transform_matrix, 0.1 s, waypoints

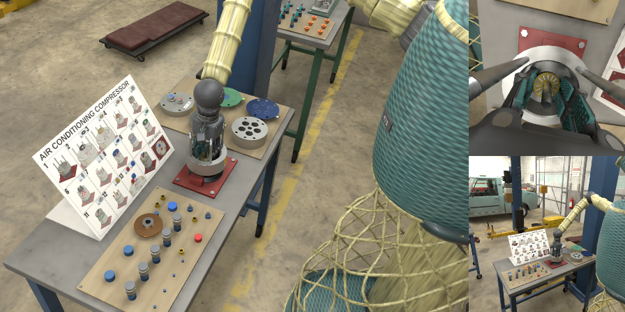R 628 -195 77, 1 1 -100, 89 -46 0, 44. Camera 570 760 991, -2 -72 -69, -100 -3 7
matrix: 0.464 0.886 0.007 0.628 0.885 -0.464 0.014 -0.195 0.016 0.000 -1.000 0.077; gripper: 0.044

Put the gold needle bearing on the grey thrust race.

matrix: 0.461 0.887 0.001 0.628 0.887 -0.461 0.006 -0.194 0.005 -0.002 -1.000 0.077; gripper: 0.055
